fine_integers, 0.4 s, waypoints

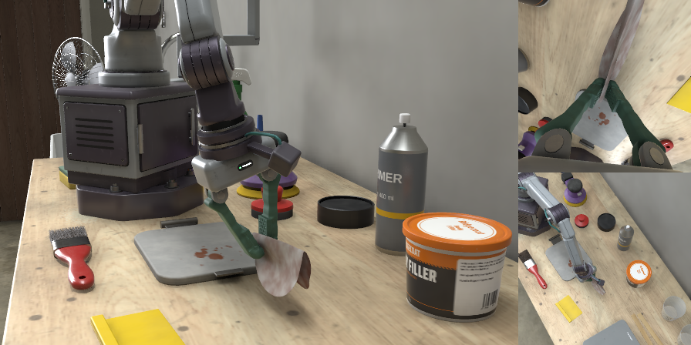R 379 -266 64, 17 23 -96, -56 -78 -28, 2. Camera 678 -862 299, -44 87 -22, 89 45 0
37943,-26551,6431,-27280,8767,-1332,159

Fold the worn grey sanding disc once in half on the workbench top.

38499,-25868,6048,-24316,7820,-2490,418
